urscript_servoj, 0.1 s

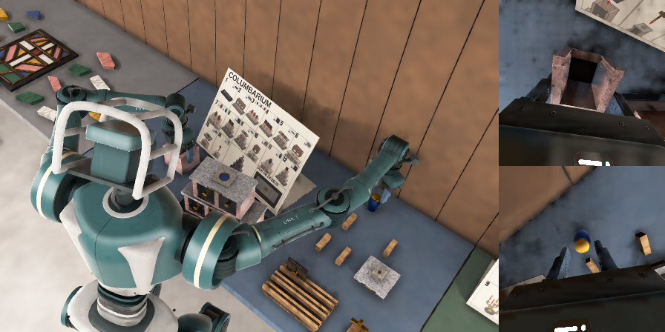R joints 89 41 -88 26 -91 90 -160, 581 -515 85, 0 0 -100, -57 -82 0, 47. L joints 91 36 -97 98 -90 84 -135, 469 139 60, 0 0 -100, -29 -96 0, 88. Torso joints 345. Base. Camera -486 -507 1308, 61 25 -75, 42 -91 4
servoj([1.5474, 0.7200, -1.5337, 0.4561, -1.5934, 1.5647, -2.7973]) # right
rq_move(146) # right
servoj([1.5808, 0.6257, -1.6853, 1.7127, -1.5764, 1.4600, -2.3506]) # left
rq_move(51) # left
set_torso([0.345])
set_base([0.000, 0.000, 0.0000])

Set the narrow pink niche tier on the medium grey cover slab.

servoj([1.5476, 0.7223, -1.5335, 0.4616, -1.5935, 1.5646, -2.7938]) # right
servoj([1.5856, 0.6267, -1.6822, 1.7156, -1.5729, 1.4650, -2.3491]) # left
rq_move(74) # left
set_base([0.000, 0.000, 0.0003])
